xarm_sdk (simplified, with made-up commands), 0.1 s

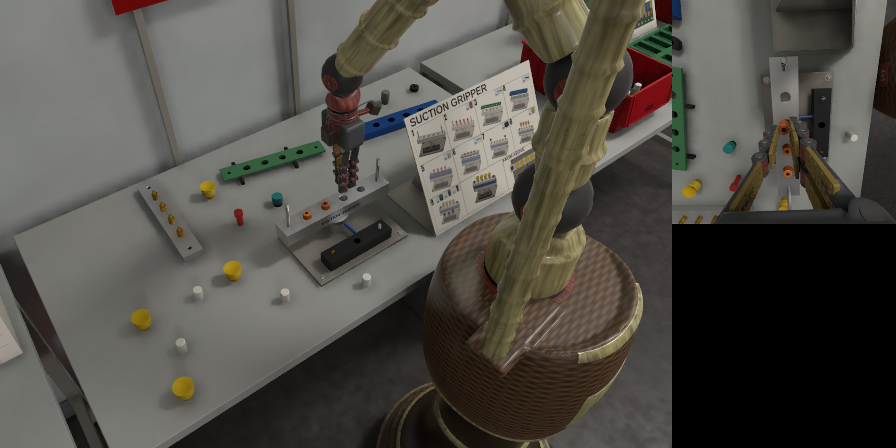R 480 53 150, 0 -1 -100, -99 13 -1, 17. Base. Camera -210 732 1018, 50 -47 -72, -69 -72 -1
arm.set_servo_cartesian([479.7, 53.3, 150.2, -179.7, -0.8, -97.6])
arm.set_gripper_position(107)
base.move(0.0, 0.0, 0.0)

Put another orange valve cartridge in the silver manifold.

arm.set_servo_cartesian([476.2, 59.5, 143.6, -180.0, -0.3, -97.6])
arm.set_gripper_position(68)
base.move(0.1, 0.1, 0.0)
